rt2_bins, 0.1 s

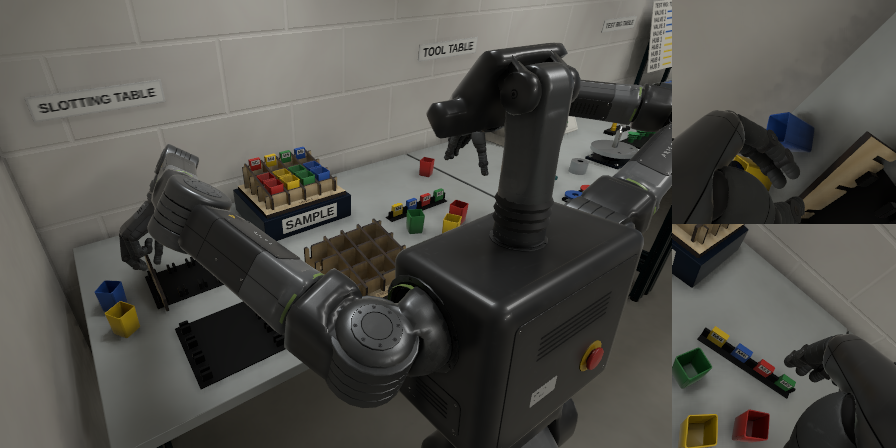R 425 -365 204, 0 0 -100, 100 0 0, 96, tips 15 -12 123, 21 106 124, 4 106 125, -13 107 122, -28 104 102. L 624 379 82, -17 0 -99, 0 -100 0, 14, tips 15 -32 124, 23 -61 125, 6 -61 126, -10 -40 66, -22 -38 59. Base. Camera -223 430 634, 72 -45 -53, -54 -84 -1

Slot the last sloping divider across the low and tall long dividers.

0 128 128 128 128 128 128 0 128 128 128 128 128 128 128 128 128 128 128 128 128 128 128 128 127 123 127 130 128 218 128 128 128 128 128 128 128 128 128 128 128 128 128 128 128 128 128 128
